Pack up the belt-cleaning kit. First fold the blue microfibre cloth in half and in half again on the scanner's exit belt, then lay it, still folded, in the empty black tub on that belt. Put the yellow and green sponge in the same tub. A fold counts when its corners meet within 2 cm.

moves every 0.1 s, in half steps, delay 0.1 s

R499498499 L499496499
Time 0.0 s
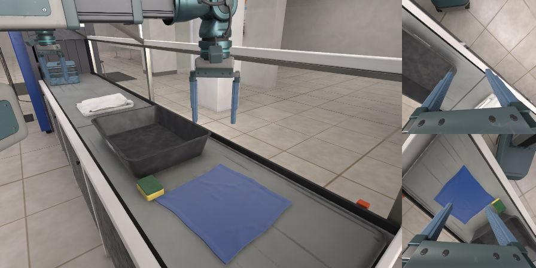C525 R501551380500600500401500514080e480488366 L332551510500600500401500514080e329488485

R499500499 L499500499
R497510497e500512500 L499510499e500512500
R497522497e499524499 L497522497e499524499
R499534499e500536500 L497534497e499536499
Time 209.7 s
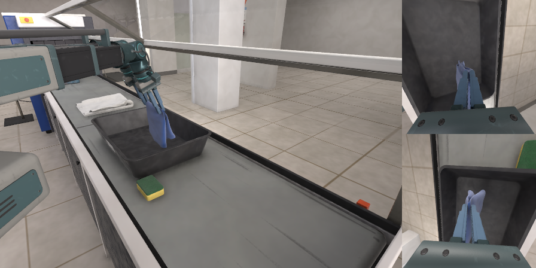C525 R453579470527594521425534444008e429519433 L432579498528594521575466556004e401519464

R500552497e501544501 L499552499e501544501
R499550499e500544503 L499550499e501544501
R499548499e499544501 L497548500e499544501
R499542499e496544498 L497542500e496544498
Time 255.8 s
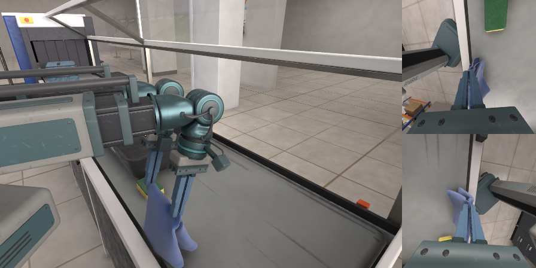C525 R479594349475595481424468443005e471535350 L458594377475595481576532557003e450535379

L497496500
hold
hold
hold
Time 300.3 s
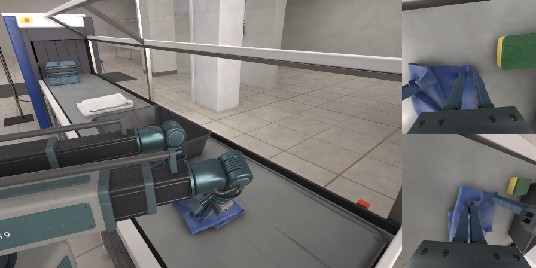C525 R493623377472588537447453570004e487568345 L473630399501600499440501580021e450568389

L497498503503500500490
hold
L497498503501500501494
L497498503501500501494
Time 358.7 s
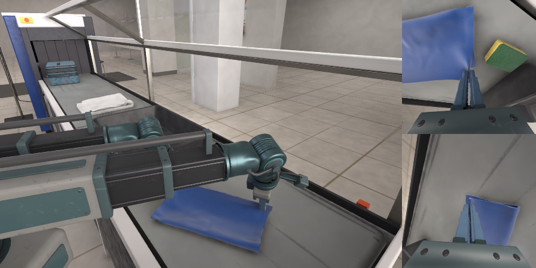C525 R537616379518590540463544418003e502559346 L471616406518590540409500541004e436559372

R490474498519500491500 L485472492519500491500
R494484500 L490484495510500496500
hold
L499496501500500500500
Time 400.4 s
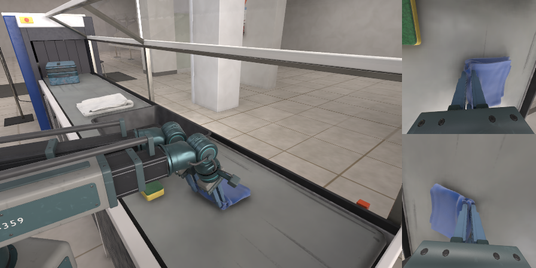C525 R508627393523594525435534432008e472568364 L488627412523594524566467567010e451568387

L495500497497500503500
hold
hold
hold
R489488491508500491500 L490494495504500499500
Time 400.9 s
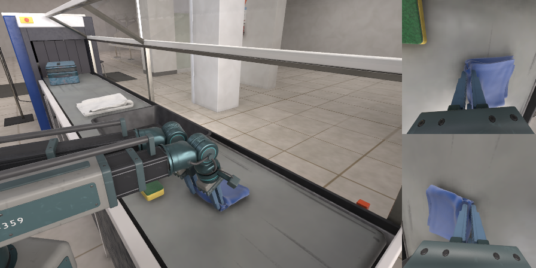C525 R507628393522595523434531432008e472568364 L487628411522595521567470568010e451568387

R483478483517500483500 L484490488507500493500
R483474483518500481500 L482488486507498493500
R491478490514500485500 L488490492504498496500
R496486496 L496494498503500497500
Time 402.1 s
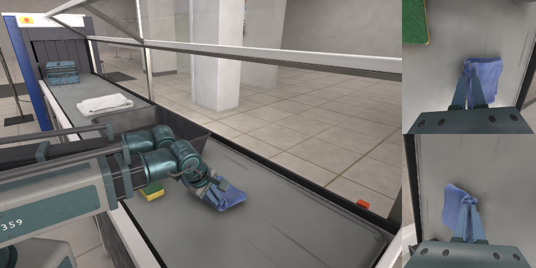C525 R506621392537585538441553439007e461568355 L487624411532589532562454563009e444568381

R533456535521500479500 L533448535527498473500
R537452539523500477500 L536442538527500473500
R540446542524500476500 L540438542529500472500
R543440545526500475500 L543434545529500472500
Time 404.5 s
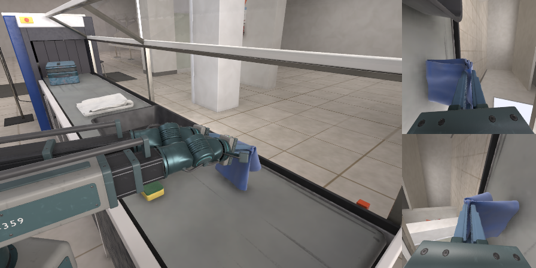C525 R531592417564538566474593473006e469568362 L512592436565538566527408527009e448568385

R464546462482500519500 L464546465482500519500
R464548462480500520500 L464548465480500520500
R465546464481500517500 L464546465482500519500
R472534471484500515500 L471536470484500515500
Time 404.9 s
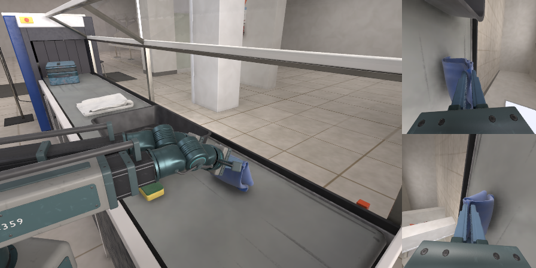C525 R524602410558554560462584461006e466568359 L504602429559554560538416539009e444568381

R480522478488500511505 L479524479488500511500
R489512488 L488510489
hold
hold
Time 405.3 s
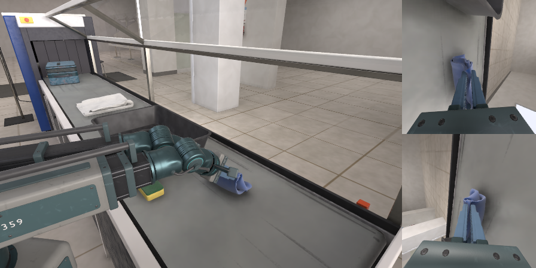C525 R520608405554564555456577454006e464568357 L500608424554564555544423546009e443568380

R499496499
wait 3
R481516482491502508500 L481516482491500508500
R464532462485502516500 L464534465483500517500
R456538456482500519500 L456542456479500521500
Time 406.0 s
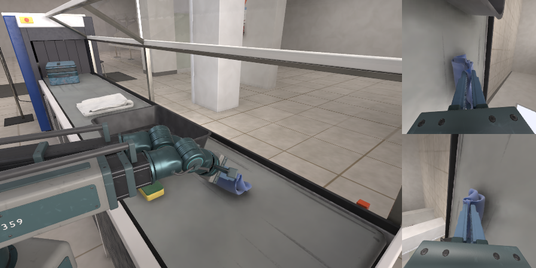C525 R517611403551568553453573451006e463568356 L498611422552568552547427549009e442568379

R457538455479500519500 L456544456477500523500
R460534458481500517500 L459544459476500524500
R463530461483500517500 L461540462476500524500
R465526464482500516500 L464536465476500524500
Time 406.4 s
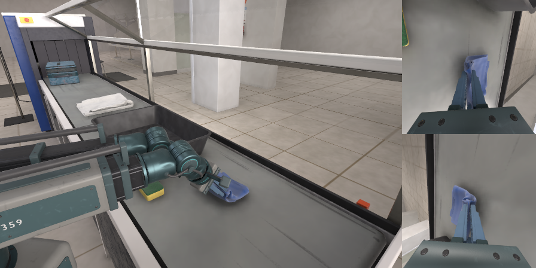C525 R509618395543579544445561443006e461568354 L490619414541581541557442558009e441568378

R468522467484500515500 L467532468476500524500
R475516474487500512500 L473522476480500520500
R481510482491500508500 L480514483486498515500
R489504491496500504500
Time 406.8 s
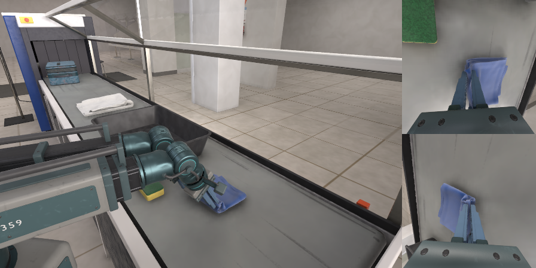C525 R503623388533588534439548437006e460568353 L483627407526593526565463566009e444568381

L496500498
hold
L497498500500500500500
R499496499 L497496500
R499490499e500494500 L497490500e501494501
R499482499e501484501 L497482500e501484501
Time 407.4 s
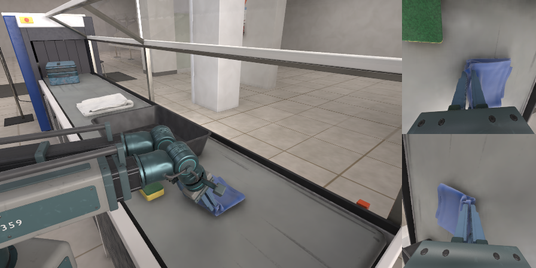C525 R502624387532589533438546436006e460568353 L482627406524594524566466567009e444568381

R499480499e501482501 L497480500e503482500
hold
hold
hold
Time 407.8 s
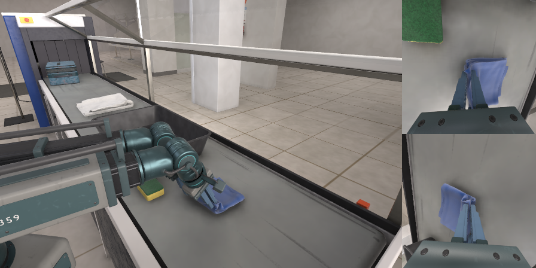C525 R502621387532589533438546436006e460565353 L482624406524594524566466567009e444565381

hold
R481506479491500508500 L480504480491500508500
R464516462484500515500 L463510464485500516500
R464514462485500513500 L463508464486500515500
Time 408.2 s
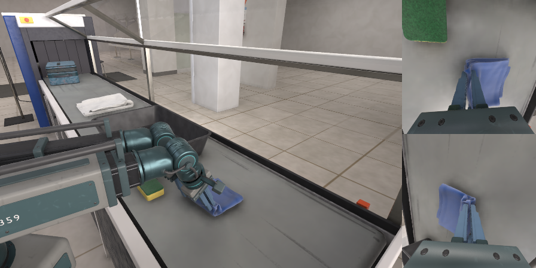C525 R499623384529591530437541434006e459565353 L480626404520596520567471569009e444565381

R473508473490500509500 L473506473490500509500
R487504485494500505500 L485502486494500505500
hold
R499498499
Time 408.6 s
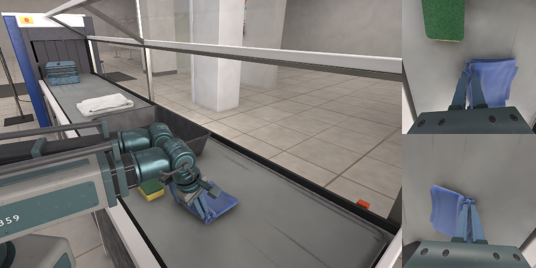C525 R495625380523594524435533432006e458565352 L475627399515598515568479570009e443565380

hold
L497496500500500500521
hold
hold
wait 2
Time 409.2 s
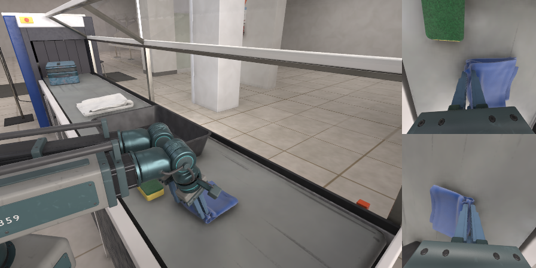C525 R495625380523594524435533432006e458565352 L475627399515598514568479570019e443565380

hold
hold
hold
L499490499510500491500
L500480500520500480500
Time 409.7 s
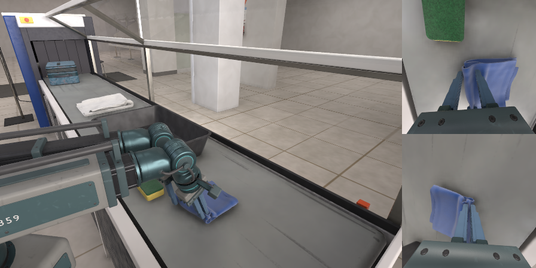C525 R495625380523594524435533432006e458565352 L475627399515598514568479570030e443565380

L499474499524500476500
L503470503523500477500
L509470510521500479500
L520472520517500483500
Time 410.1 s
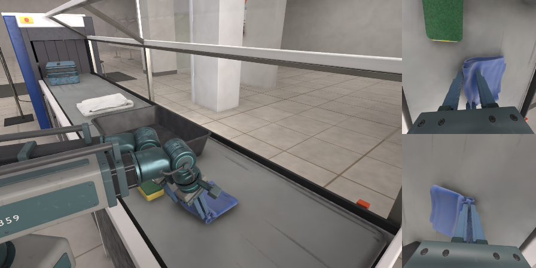C525 R495625380523594524435533432006e458565352 L475623400529591529564459565030e434565372

L536482535510500491500
L548490548504500496500
L553496554500500500500
L553500554497500503500
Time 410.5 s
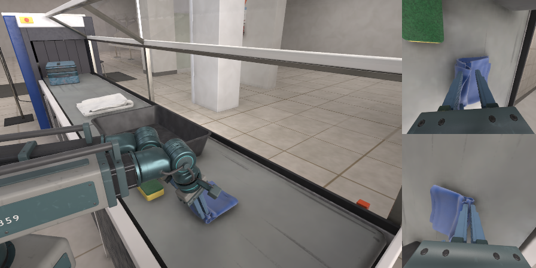C525 R495625380523594524435533432006e458565352 L484619408536586537560448561030e440565377

L552510550491500508500
L550516544487500512500
L538514533487500512500
L524510521489500512500
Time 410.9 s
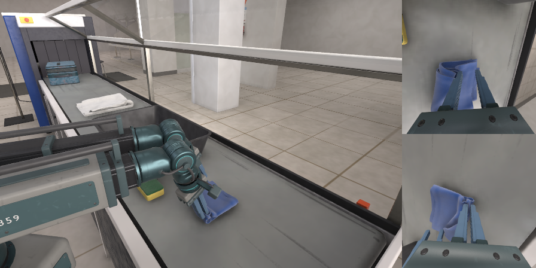C525 R495625380523594524435533432006e458565352 L494622418531590532563456564030e452565387

L511504509
L503498503
hold
hold
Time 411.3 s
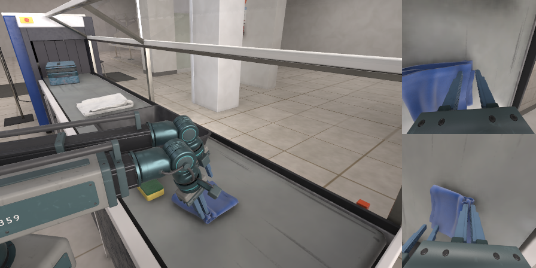C525 R495625380523594524435533432006e458565352 L498624421526593527565462566030e459565393

L494506508491500508500
L491514514481500517500
L492516515478500520500
L495512507479500521500
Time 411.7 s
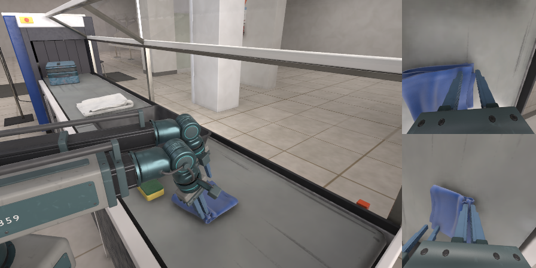C525 R495625380523594524435533432006e458565352 L497626422521596521567471568030e461565398

L497508503479500521500
L496504501480500520500
L496500501485500516500
L497498500489500512500
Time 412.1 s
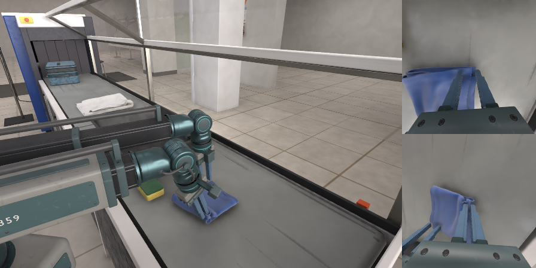C525 R495625380523594524435533432006e458565352 L496628423506600505570492571030e470565408

hold
L499496499499500501500
hold
hold
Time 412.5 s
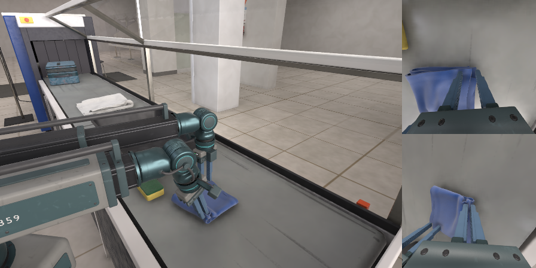C525 R495625380523594524435533432006e458565352 L496628423500600500570500572030e474565411

hold
R499494499 L497494500
hold
L499494499
hold
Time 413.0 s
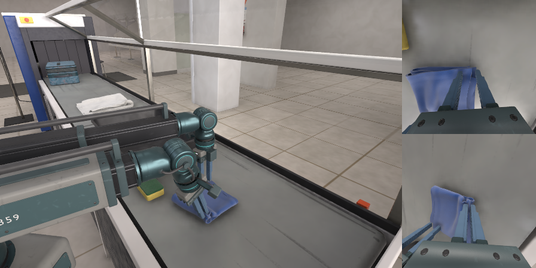C525 R495625380523594524435533432006e458565352 L496628423500600500570500572030e474565411

hold
L499496499500500500492
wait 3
L497496500500500500492
L499496501
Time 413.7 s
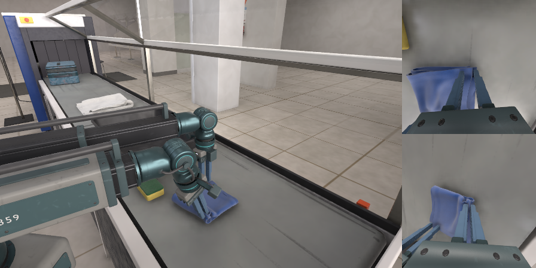C525 R495624380523594524435533432006e458565352 L496628423500600500570500572016e474565411

L500496500500500500493
hold
L499496499501500499497
hold
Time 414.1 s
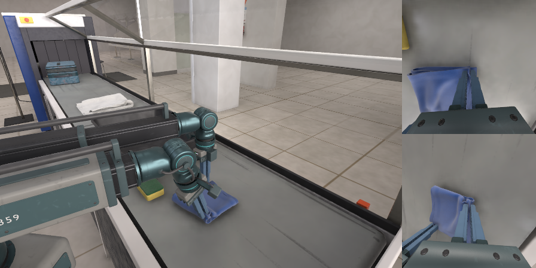C525 R495625380523594524435533432006e458565352 L496628423500600500570500572003e474565411

L499496499500500500497
hold
hold
hold
L500494500511500488500
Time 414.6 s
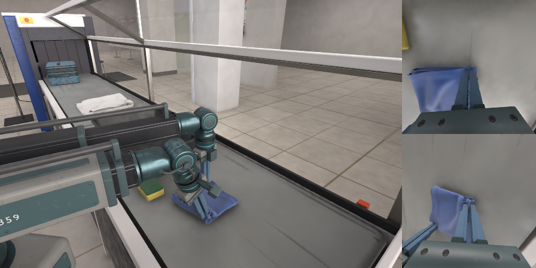C525 R495625380523594524435533432006e458565352 L496628423500600500570500572002e474565411

L500492500521500479500
L499486499526500475500
L503482497526500475500
L512480495523500477500
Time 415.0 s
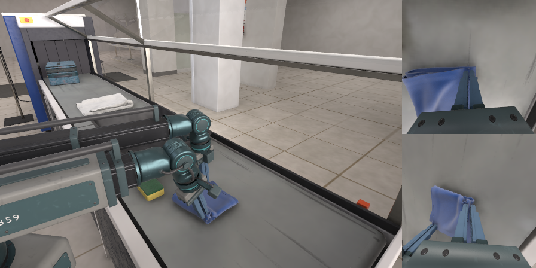C525 R495624380523594524435533432006e458565352 L497627423512599512569483571002e467565404

L517482493516500485500
L519494491503500497500
L516504494490500509500
L510508496485500513500
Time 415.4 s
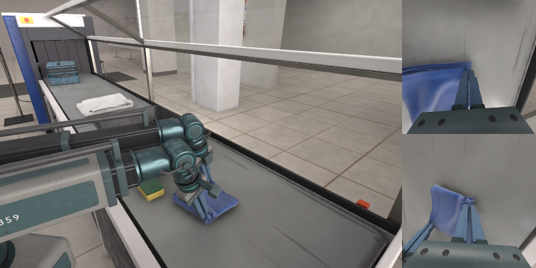C525 R495624380523594524435533432006e458565352 L500625422522595522566469568002e464565397

L503504497488500513500
L499500499
L497498500497500503500
hold
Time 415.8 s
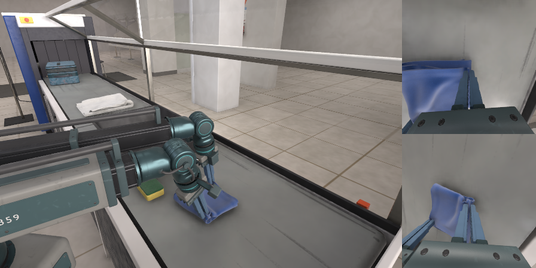C525 R495625380523594524435533432006e458565352 L502627421514598514568480570002e470565401

L499496499
hold
hold
L499496499500500500526
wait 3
